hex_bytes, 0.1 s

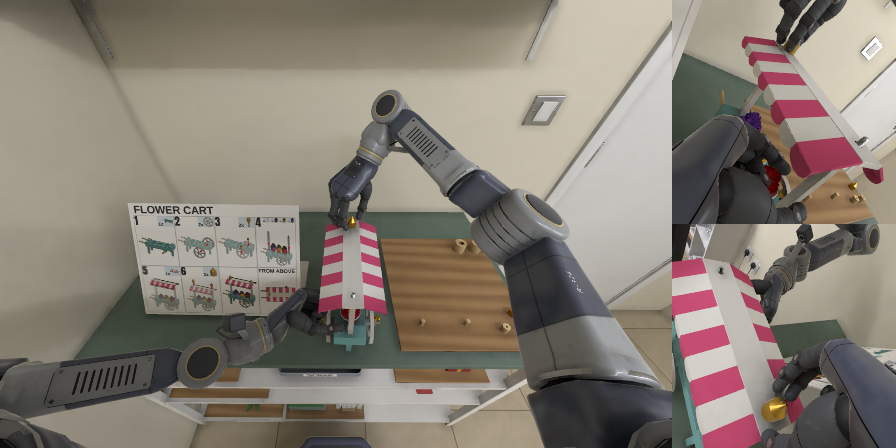R 36 353 416, 0 100 0, -77 0 -64, 34, tips 14 22 124, 24 71 125, 6 71 125, -10 40 66, -22 40 59. L 5 445 229, 96 26 -7, -8 0 -100, 17, tips 15 -24 124, 16 -69 126, 7 -44 74, -10 -40 66, -22 -40 59. Base. Head 0 41. Camera 608, 0 66 75, 100 0 0

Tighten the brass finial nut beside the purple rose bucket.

800800800800800800A498008008008008008008008008008008008008008008008097F782B800800800D34800800800800800800800800800800800800800800800800800800800800
